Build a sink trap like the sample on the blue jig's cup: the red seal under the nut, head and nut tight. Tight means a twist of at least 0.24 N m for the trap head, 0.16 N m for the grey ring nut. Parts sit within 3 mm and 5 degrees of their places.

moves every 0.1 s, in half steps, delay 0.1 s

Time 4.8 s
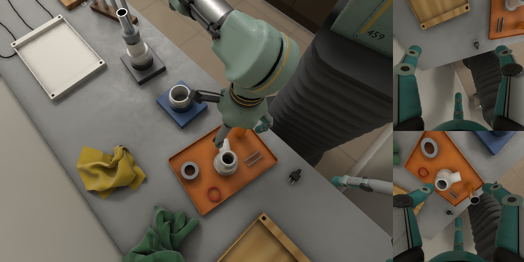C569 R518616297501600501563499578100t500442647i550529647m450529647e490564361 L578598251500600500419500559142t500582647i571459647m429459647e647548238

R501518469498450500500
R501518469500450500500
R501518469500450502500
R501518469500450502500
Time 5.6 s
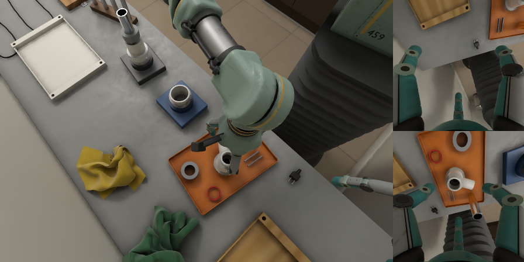C569 R518623286500600500511500599100t500442647i550529647m450529647e492564352 L578598251500600500419500559142t500582647i571459647m429459647e647548238

R503510481500468500500
R502508487500476500500
R501504494
hold
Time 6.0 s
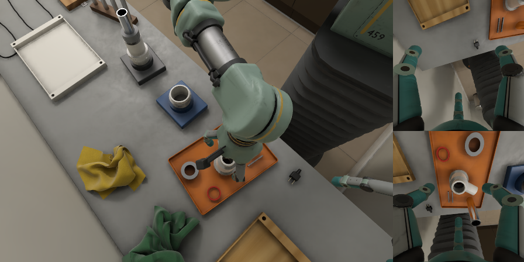C569 R518625282500600501490499599100t500442647i550529647m450529647e494565349 L578598251500600500419500559142t500582647i571459647m429459647e647548238

hold
hold
R502498502
hold
hold
R505496503
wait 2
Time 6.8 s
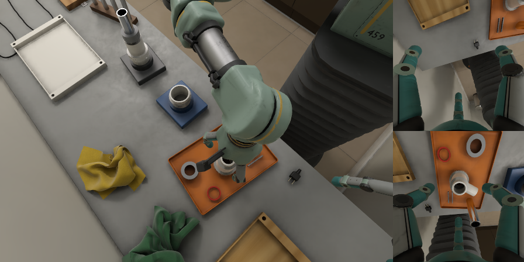C569 R518626282500600500488500599100t500442647i550529647m450529647e494565349 L578598251500600500419500559142t500582647i571459647m429459647e647548238

R502496502
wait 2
R502504502t500506500i496498500m503498500
R502512502
R500526502500498500500m504498500
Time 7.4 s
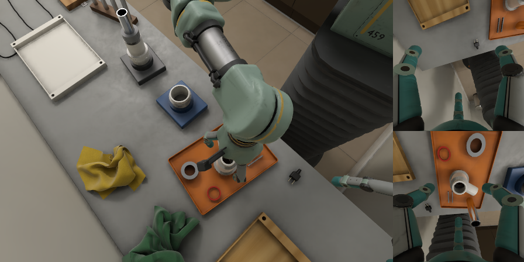C569 R518626282500600500488500599098t500443647i550529647m451529647e494565349 L578598251500600500419500559142t500582647i571459647m429459647e647548238

R500538502i496498500m504498500
R500550502m503498500
R502556502t500496500i500500499m500500499
R502562502t500507499i488493498m512493498
